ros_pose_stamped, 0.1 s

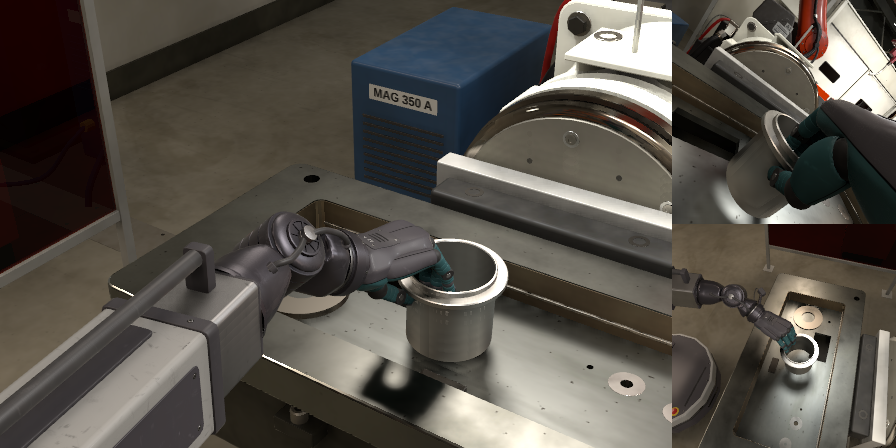R 761 88 89, 42 -10 -90, 88 -22 43, 1, tips 17 40 121, 20 61 122, 5 51 122, -12 54 119, -27 69 107. Camera 14 -394 704, 68 53 -51, 60 -80 -4
pose: {position: {x: 0.7614, y: 0.0876, z: 0.0889}, orientation: {x: 0.769, y: 0.601, z: 0.138, w: 0.171}}
gripper: {position: 0.0011}
thumb: {thumb_x: 0.0171, thumb_y: 0.0402, thumb_z: 0.1208}
index: {index_x: 0.0198, index_y: 0.0613, index_z: 0.1217}
middle: {middle_x: 0.0049, middle_y: 0.0513, middle_z: 0.1215}
ring: {ring_x: -0.0120, ring_y: 0.0545, ring_z: 0.1186}
little: {little_x: -0.0269, little_y: 0.0686, little_z: 0.1075}

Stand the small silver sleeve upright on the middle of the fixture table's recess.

pose: {position: {x: 0.7603, y: 0.0877, z: 0.0796}, orientation: {x: 0.767, y: 0.601, z: 0.140, w: 0.176}}
gripper: {position: 0.0000}
thumb: {thumb_x: 0.0157, thumb_y: 0.0691, thumb_z: 0.1039}
index: {index_x: 0.0201, index_y: 0.0496, index_z: 0.1185}
middle: {middle_x: 0.0051, middle_y: 0.0451, middle_z: 0.1184}
ring: {ring_x: -0.0117, ring_y: 0.0520, ring_z: 0.1175}
little: {little_x: -0.0273, little_y: 0.0674, little_z: 0.1075}
